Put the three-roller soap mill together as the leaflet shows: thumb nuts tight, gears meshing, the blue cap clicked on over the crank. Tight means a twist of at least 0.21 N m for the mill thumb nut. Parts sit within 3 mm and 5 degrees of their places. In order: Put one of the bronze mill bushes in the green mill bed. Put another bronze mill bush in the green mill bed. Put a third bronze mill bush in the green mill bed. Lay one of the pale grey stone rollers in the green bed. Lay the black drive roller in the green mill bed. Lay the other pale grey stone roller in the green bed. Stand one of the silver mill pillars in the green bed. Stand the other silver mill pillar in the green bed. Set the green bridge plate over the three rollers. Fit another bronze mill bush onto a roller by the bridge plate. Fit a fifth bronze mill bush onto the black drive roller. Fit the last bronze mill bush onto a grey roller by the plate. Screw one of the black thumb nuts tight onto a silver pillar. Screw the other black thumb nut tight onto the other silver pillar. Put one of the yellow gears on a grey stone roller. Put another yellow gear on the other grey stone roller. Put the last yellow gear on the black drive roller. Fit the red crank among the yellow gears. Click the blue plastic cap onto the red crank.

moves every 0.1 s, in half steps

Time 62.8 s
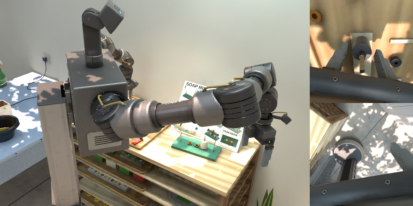C529 R587673463500600500529500404110e550597415 L457750707500600500424500435054e425641670

L500518500
L500512498
hold
hold
hold
L500500500500500500473
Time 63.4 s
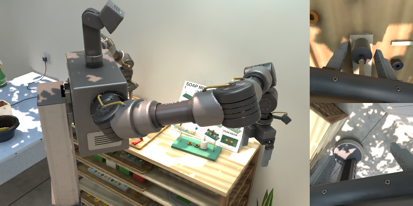C529 R587673463500600500529500404110e550597415 L457753706500600500424500435054e426642670

hold
hold
hold
hold
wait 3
L500486500
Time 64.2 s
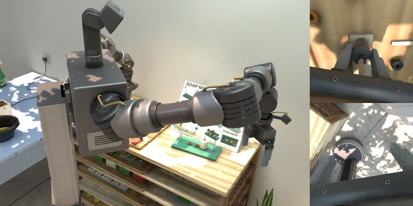C529 R587673463500600500529500404110e550597415 L457753706500600500424500435037e426642670

L502472500
L506454492500498500500
L519442481500496500500
L539444456500492500500
L562452433500492500500
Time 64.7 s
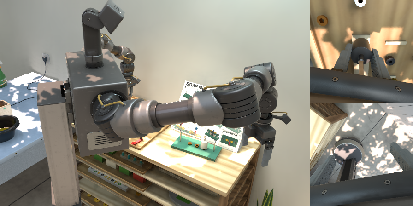C529 R587673463500600500529500404110e550597415 L461742702500600500426500433037e421638670

L573462420500492500500
L575470414500492500500
L575478412498492500500
L575480412498494500500
L575482414498494500500
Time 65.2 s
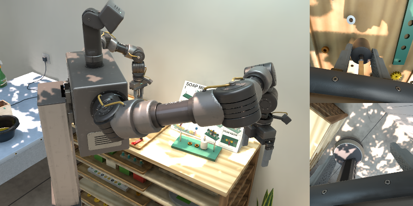C529 R587673463500600500529500404110e550597415 L480735681500600500430500428037e427637670

L575486414500494500500
L579490414500492500500e574496498
L583490415500492500500e588494495
L583490417500494500500
L579492416498494500500
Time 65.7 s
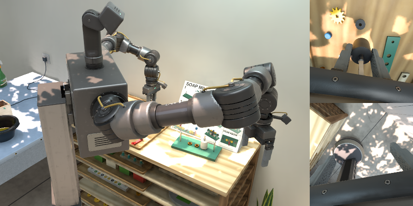C529 R587673463500600500529500404110e550598415 L500732659500600501435501424037e447636669

L577492414498494500500
L577490410500494500500
L579490410500494500500
L579492410500494500500
L581496412498494500500e599500453
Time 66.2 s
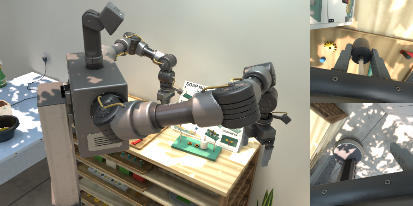C529 R587673463500600500529500404110e550598416 L520730637500600500439500420037e471638662

L581496412500494500500e599498445
L579496414500492498500e595494441
L577498414500492498500e592488435
L577500416500494500500e586494429
L577502416500494500500e580502424
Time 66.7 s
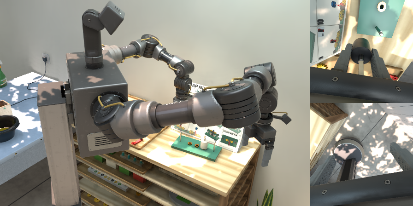C529 R587673463500600500529500404110e550598416 L541730615500600500445500417037e495636646

L575506414500492500500e575512420
L573510414500492498500e569514418
L564522423500492498500e561522419
L554534437500492498500e548530427
L532544464500494500500e527532449
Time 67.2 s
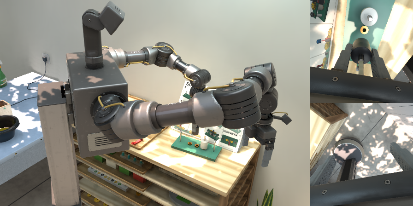C529 R587673463500600500529500404110e550598415 L558735594500600500451500413037e512641625

L511548489e514530473
L500536504
L498520504
hold
hold
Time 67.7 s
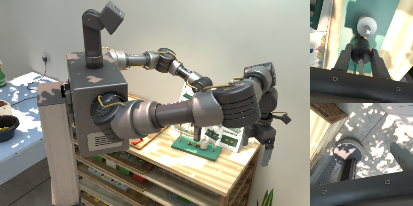C529 R587673463500600500529500404110e550598415 L560743593500600500452500412037e514646621

hold
hold
hold
L500504500
L502508500
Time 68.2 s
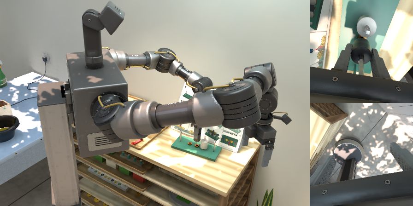C529 R587673463500600500529500404110e550598415 L560743593500600500452500413037e514646621

L502510498
L502510498
L500512498
L500512500
L500510500
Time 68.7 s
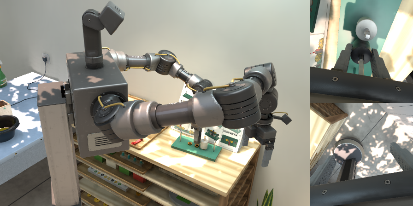C529 R587673463500600500529500404110e550598415 L560746592500600500451500413037e514649620

L500508500
L500506500
L500504500
L498502498
L498502498
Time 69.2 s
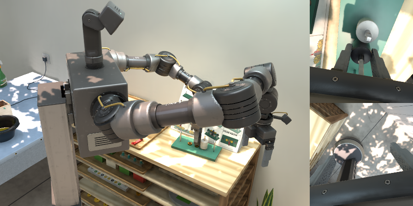C529 R587673463500600500529500404110e550598415 L560748592500600500452500413037e514650619

hold
L500502500
L500504500
L500508500
L500508500
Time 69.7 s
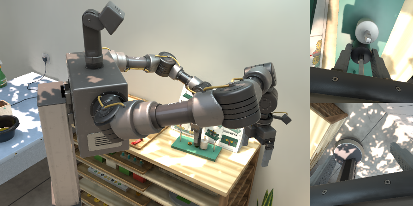C529 R587673463500600500529500404110e550598415 L560750592500600500451500413037e514651619

L500506498
L498506498
L498506500
hold
hold
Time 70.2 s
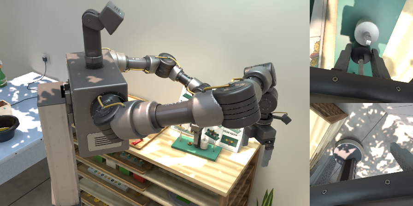C529 R587673463500600500529500404110e550598415 L560751592500600500451500413037e514652618

hold
L500502500500498500515
L500502500500498500512
L500502500500500500500
hold
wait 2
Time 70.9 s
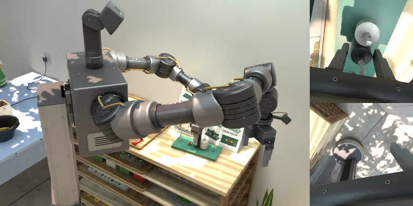C529 R587673463500600500529500404110e550598415 L560751592500600500452500412049e514652618

L498490500
L498474502
L500452502
L500432502
L485430515500500500504
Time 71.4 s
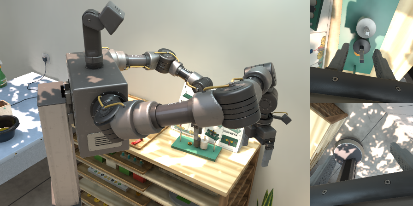C529 R587673463500600500529500404110e550598415 L560741593500600500452500412049e514647621

L458442542500502500500e468454562
L432462566500502500503
L419478580
L417490583500502502500
L419494584
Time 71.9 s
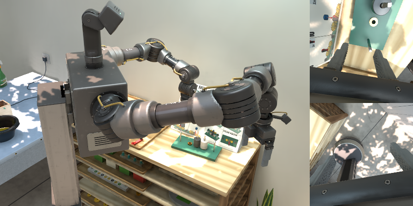C529 R587673463500600500529500404110e550598415 L542733610500600500450500413052e500639641

L419496584500502502500
L417496582500502500500e412490571
L415496579e412486563
L417498580500502500505
L417500582
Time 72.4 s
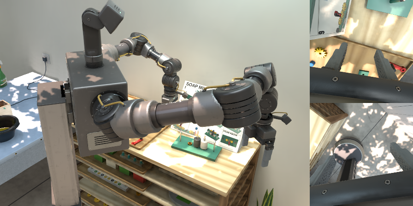C529 R587673463500600500529500404110e550597415 L522732631500600500449501414057e478637658

L421498586
L421498586500502500497
L417500582
L415502579
L419502580
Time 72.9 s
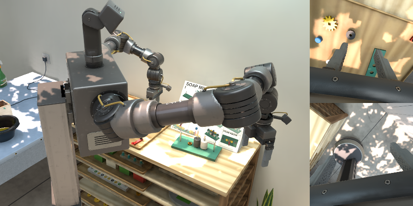C529 R587673463500600500529500404110e550597415 L501732652501600500448500415054e451636668

L421502582500502502500
L419504584
L417504583
L417504582
L415504581500502500500
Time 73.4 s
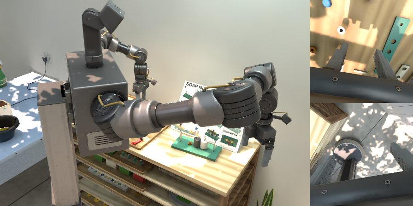C529 R587673463500600500529500404110e550597415 L480733674500600500447500415054e428636670

L413506581
L415506579
L418504578502502500500
L420504578
L418506578
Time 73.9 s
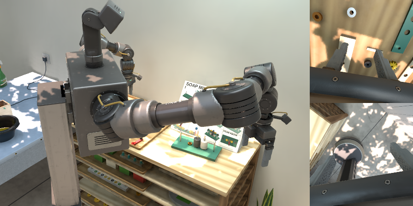C529 R587673463500600500529500404110e550597415 L458735694500600500445500416054e413636669

L420508578
L419508582500502500500
L419508582
L419510582502502500500
L421512580
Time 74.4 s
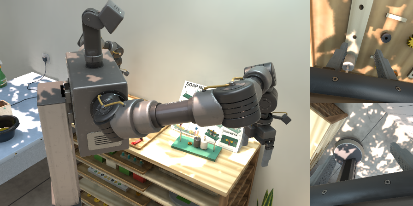C529 R587673463500600500529500404110e550597415 L437737715500600500444500417054e411637668

L426516578
L432518568502502500500
L447522555
L466522534
L485522515
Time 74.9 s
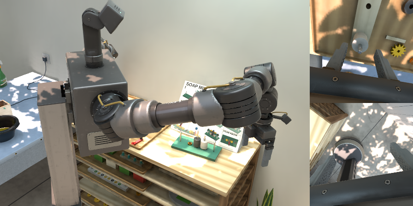C529 R587673463500600500529500404110e550597415 L424742729500600500443500418054e422645669

L496516504
L500506500500500500500
L500500500
hold
hold
L502508500
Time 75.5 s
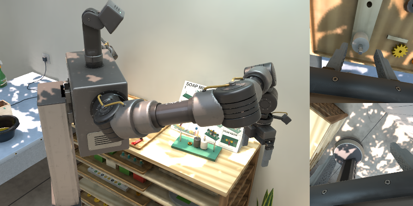C529 R587673463500600500529500404110e550597415 L423744729500600500443500418054e423647669

L504518502
L504528502
L504532502
L504532500e508524496
L500526502
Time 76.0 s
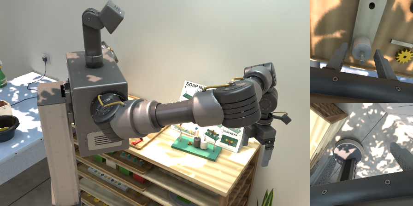C529 R587673463500600500529500404110e550597415 L424751730500600500443500418054e427653668

L500518502
L500512502
hold
hold
hold
L498500500500500500473
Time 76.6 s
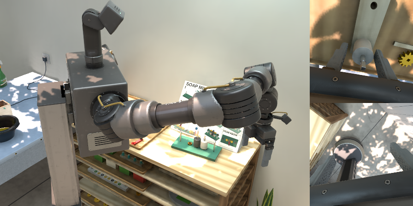C529 R587673463500600500529500404110e550598415 L424753730500600500443500418054e428656667

hold
hold
hold
hold
hold
hold
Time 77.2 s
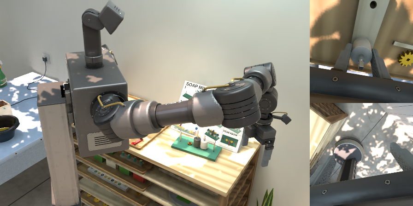C529 R587673463500600500529500404110e550598415 L424753730500600500443500418037e428657667

hold
L502486500
L502472498
L510454493
L521446479502498500500
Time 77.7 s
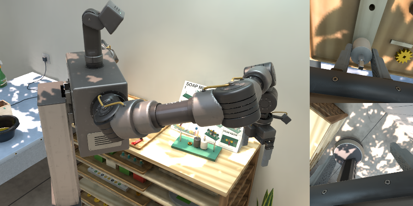C529 R587673463500600500529500404110e550598415 L426747729500600500443500418037e426651669

L543450452500498500500
L562458427498498500500
L573464416
L575468418
L577474418498498500500
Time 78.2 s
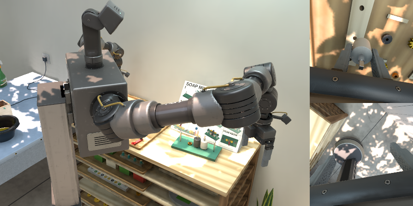C529 R587673463500600500529500404110e550598415 L442738711500600501444500417037e411637668

L579476420
L581480420500498500500
L581482420
L579482416498498500500
L579480412
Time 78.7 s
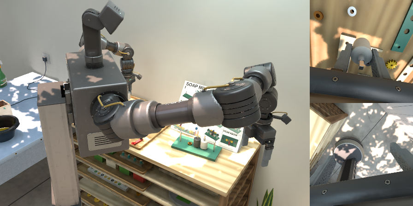C529 R587673463500600500529500404110e550598415 L462733690500600500446500416037e412636668

L579480412498498498500
L579482416
L579484418500498500500
L581486418e570500508
L579486420e580496506
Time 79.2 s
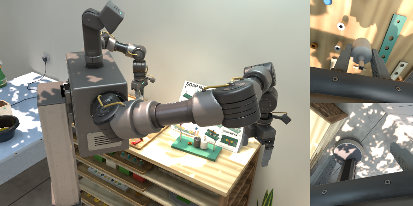C529 R587673463500600500529500404110e550597415 L482729669500600501447501415037e425637670

L579484418498498500500
L577486418
L577488418
L577492420500498500500e601496488
L579494420e605484482
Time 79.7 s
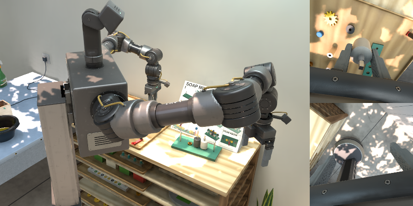C529 R587673463500600500529500404110e550597415 L502726648500600500449500414037e447637669

L579492418e608472476
L577492416e604480468
L577492414500498500500e602492460
L579498414e605496452
L583500415498498500500e605484446
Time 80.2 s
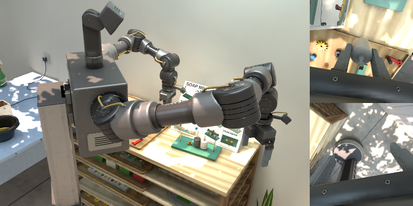C529 R587673463500600500529500404110e550598415 L522725627500600500450500414037e475633660

L583502417e602486436
L583504418500498498500e594498431
L577510418e586508433
L575516418500498498500
L570524424
